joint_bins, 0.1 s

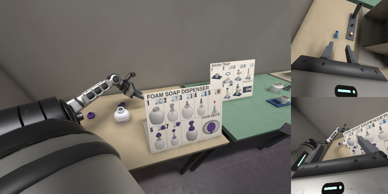R joints 20 26 3 137 -78 74 0, 323 -73 378, 12 99 -7, 90 -14 -40, 110. L joints -9 54 18 97 85 -61 140, 456 425 120, 63 -38 -68, -52 -86 1, 40. Torso joints 483. Base. Head 43 40. Camera 103 58 527, 56 53 -64, 68 -73 0

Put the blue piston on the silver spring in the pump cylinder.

128 128 128 128 128 128 128 255 142 125 115 118 125 130 126 98 128 128 128 128 128 128
